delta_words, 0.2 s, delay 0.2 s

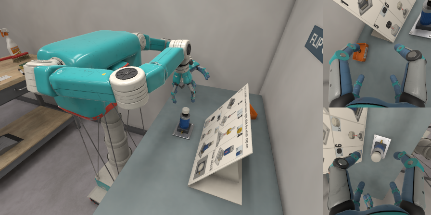R 100 404 655, 15 99 4, -61 6 79, 97, tips 0 -56 123, 55 0 124, 0 55 124, -54 0 124. L 220 436 860, 52 66 -55, -72 -2 -70, 100, tips 0 57 123, 57 0 123, 0 -56 123, -57 0 123. Base. Camera 1481, 0 58 81, 100 0 0

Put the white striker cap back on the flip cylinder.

R left 31 up 34 away 1 tipaway 5 ccw 1 tipright 16 open 3t500499500i502500500m500502500r498500500 L right 0 close 1t500500500i500500500m500500500r500500501 B500500500
